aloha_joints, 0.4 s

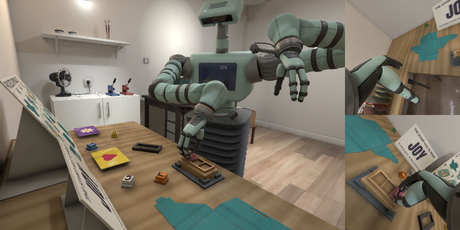R joints 78 7 -62 76 71 -128 138, 535 72 52, -1 -4 -100, 94 -35 1, 21, tips 13 21 104, 18 55 105, 4 55 105. L joints 73 89 -42 135 111 -119 128, 440 291 241, 0 0 -100, -90 -43 0, 81, tips 13 10 103, 18 -89 104, 3 -90 105. Torso joints 206. Base. Camera 992 272 290, -84 -49 -24, -51 86 3
[1.277, 1.560, -0.729, 2.358, 1.941, -2.069, 2.233, 1.00, 0.013, 0.010, 0.103, 0.018, -0.089, 0.104, 0.003, -0.090, 0.105, 1.363, 0.122, -1.087, 1.324, 1.246, -2.233, 2.402, 0.26, 0.013, 0.021, 0.104, 0.018, 0.055, 0.105, 0.004, 0.055, 0.105, 0.206, 0.000, 0.000, 0.000]

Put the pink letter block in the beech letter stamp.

[1.278, 1.560, -0.729, 2.358, 1.942, -2.070, 2.234, 1.00, 0.013, 0.010, 0.103, 0.018, -0.089, 0.104, 0.003, -0.090, 0.105, 1.358, 0.128, -1.084, 1.334, 1.244, -2.228, 2.403, 0.29, 0.013, 0.021, 0.104, 0.018, 0.056, 0.106, 0.004, 0.056, 0.105, 0.206, 0.000, 0.000, 0.000]
